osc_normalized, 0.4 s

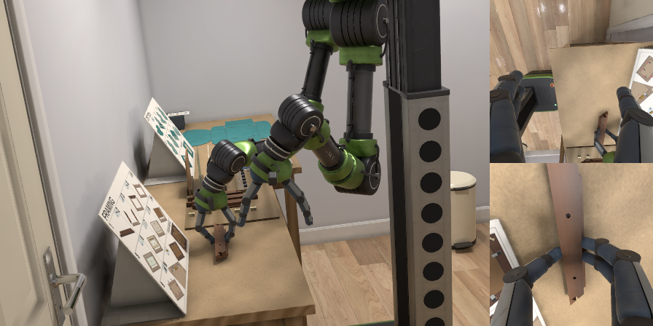R 494 155 826, -8 0 -100, -100 -1 8, 24, tips 0 -20 145, 12 21 146, -12 21 146. L 358 496 997, 2 2 -100, 99 -14 2, 126, tips 0 75 145, 12 -74 147, -12 -74 147. Base. Camera 446 1768 1502, -3 -96 -28, -99 6 -11

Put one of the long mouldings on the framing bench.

[0.002, -0.002, -0.019, 0.000, 0.000, 0.000, 0.86, 0.000, 0.000, 0.000, 0.000, 0.000, 0.000, 0.000, 0.000, 0.000, 0.000, 0.000, 0.000, 0.000, 0.000, 0.000, -1.00, 0.000, 0.000, 0.000, 0.000, 0.000, 0.000, 0.000, 0.000, 0.000, 0.000, 0.000, 0.000]
